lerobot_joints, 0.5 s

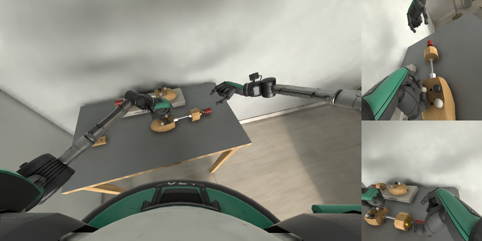R joints 79 53 -111 75 -10 32 142, 535 -174 924, -21 72 -66, 96 28 0, 34, tips 15 13 124, 15 80 126, 6 44 74, -10 40 66, -21 39 59. L joints 25 30 -39 95 47 -57 -16, 479 81 847, 1 -2 -100, -65 76 -2, 4, tips 19 -33 106, 19 -59 108, 6 -45 65, -10 -43 57, -22 -41 52. Torso joints 348. Base. Head 0 54. Camera 88 0 1392, 55 0 -83, 0 -100 0
{"right_j1.pos": 79.2, "right_j2.pos": 52.7, "right_j3.pos": -110.9, "right_j4.pos": 75.0, "right_j5.pos": -9.6, "right_j6.pos": 31.6, "right_j7.pos": 141.6, "right_grip.pos": 35, "right_thumb_x.pos": 15.1, "right_thumb_y.pos": 13.2, "right_thumb_z.pos": 124.0, "right_index_x.pos": 15.1, "right_index_y.pos": 79.9, "right_index_z.pos": 125.6, "right_middle_x.pos": 6.2, "right_middle_y.pos": 43.6, "right_middle_z.pos": 74.2, "right_ring_x.pos": -10.0, "right_ring_y.pos": 40.4, "right_ring_z.pos": 66.0, "right_little_x.pos": -21.0, "right_little_y.pos": 39.4, "right_little_z.pos": 59.4, "left_j1.pos": 25.1, "left_j2.pos": 30.5, "left_j3.pos": -39.5, "left_j4.pos": 94.8, "left_j5.pos": 47.4, "left_j6.pos": -56.9, "left_j7.pos": -15.9, "left_grip.pos": 4, "left_thumb_x.pos": 18.6, "left_thumb_y.pos": -33.0, "left_thumb_z.pos": 106.3, "left_index_x.pos": 18.5, "left_index_y.pos": -58.6, "left_index_z.pos": 107.9, "left_middle_x.pos": 6.3, "left_middle_y.pos": -44.5, "left_middle_z.pos": 64.6, "left_ring_x.pos": -10.0, "left_ring_y.pos": -42.5, "left_ring_z.pos": 57.1, "left_little_x.pos": -21.5, "left_little_y.pos": -40.9, "left_little_z.pos": 52.4, "t1.pos": 347.7, "forward.pos": 0.0, "left.pos": 0.0, "turn_left.pos": 0.0, "pan.pos": 0.1, "tilt.pos": 54.5}

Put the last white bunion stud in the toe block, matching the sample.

{"right_j1.pos": 79.2, "right_j2.pos": 52.7, "right_j3.pos": -110.9, "right_j4.pos": 74.9, "right_j5.pos": -9.6, "right_j6.pos": 31.6, "right_j7.pos": 141.6, "right_grip.pos": 35, "right_thumb_x.pos": 15.1, "right_thumb_y.pos": 13.5, "right_thumb_z.pos": 124.0, "right_index_x.pos": 15.8, "right_index_y.pos": 80.3, "right_index_z.pos": 125.6, "right_middle_x.pos": 5.9, "right_middle_y.pos": 43.7, "right_middle_z.pos": 73.6, "right_ring_x.pos": -10.1, "right_ring_y.pos": 40.4, "right_ring_z.pos": 66.0, "right_little_x.pos": -20.9, "right_little_y.pos": 39.7, "right_little_z.pos": 59.3, "left_j1.pos": 25.0, "left_j2.pos": 30.2, "left_j3.pos": -39.6, "left_j4.pos": 94.1, "left_j5.pos": 47.4, "left_j6.pos": -56.4, "left_j7.pos": -16.3, "left_grip.pos": 6, "left_thumb_x.pos": 18.8, "left_thumb_y.pos": -31.0, "left_thumb_z.pos": 106.0, "left_index_x.pos": 18.3, "left_index_y.pos": -61.1, "left_index_z.pos": 107.9, "left_middle_x.pos": 6.3, "left_middle_y.pos": -44.5, "left_middle_z.pos": 65.3, "left_ring_x.pos": -10.1, "left_ring_y.pos": -42.8, "left_ring_z.pos": 56.9, "left_little_x.pos": -21.1, "left_little_y.pos": -40.9, "left_little_z.pos": 52.4, "t1.pos": 347.6, "forward.pos": 0.0, "left.pos": -0.1, "turn_left.pos": 0.0, "pan.pos": 0.1, "tilt.pos": 54.4}
